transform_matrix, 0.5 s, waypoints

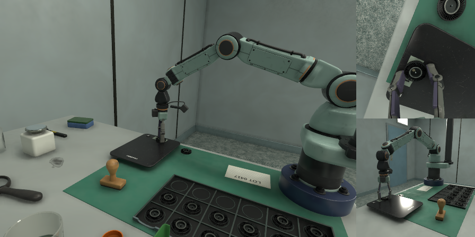R 507 -39 35, 0 0 -100, -65 76 0, 39. Camera 142 593 338, 41 -86 -30, -89 -44 6
matrix: -0.760 -0.650 0.000 0.507 -0.650 0.760 0.001 -0.039 -0.001 0.001 -1.000 0.035; gripper: 0.039

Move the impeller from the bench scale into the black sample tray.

matrix: -0.719 -0.695 -0.001 0.495 -0.695 0.719 0.001 -0.028 0.000 0.001 -1.000 0.057; gripper: 0.029
